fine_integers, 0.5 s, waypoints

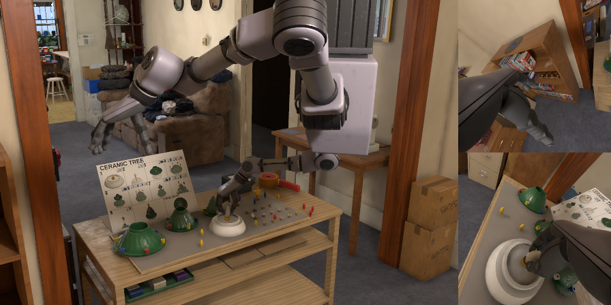R 413 -386 957, -1 1 -100, 94 34 -1, 17, tips 15 31 124, 22 63 126, 5 63 125, -12 42 56, -28 40 51. L 488 386 1467, 0 0 -100, -100 0 0, 96, tips 15 12 123, 26 -105 124, 5 -106 125, -16 -106 122, -40 -102 103. Base. Camera 34 1327 1788, 20 -93 -31, -98 -21 0
41303,-38573,95663,-18005,-25590,12,1722,1480,3077,12411,2186,6290,12558,500,6306,12501,-1173,4238,5574,-2770,3991,5056,48824,38612,146734,-22198,22215,-18,9600,1501,1197,12309,2592,-10542,12444,500,-10619,12530,-1611,-10632,12169,-3972,-10202,10319,0,0,0

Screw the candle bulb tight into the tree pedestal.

41362,-38564,95671,-28164,-13933,54,225,1683,4442,12010,2084,5460,12317,500,5601,12210,-1163,4243,5566,-2747,3999,5048,48825,38594,146723,-22195,22213,-7,9600,1500,1194,12310,2592,-10540,12445,500,-10616,12531,-1611,-10632,12169,-3972,-10201,10319,25,3,-4
